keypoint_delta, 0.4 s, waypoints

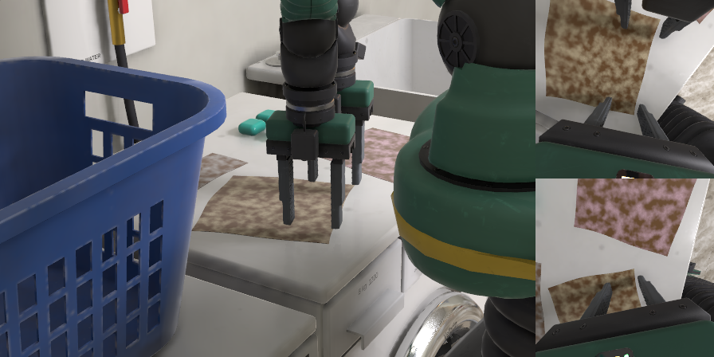R 81 534 1226, 0 100 0, 96 0 -27, 56. L 41 534 1082, 0 100 0, 96 0 -27, 56. Camera 563, -2 40 92, 100 4 0

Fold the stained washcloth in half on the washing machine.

R500516499498500500498501500 L501516499499501502499500501
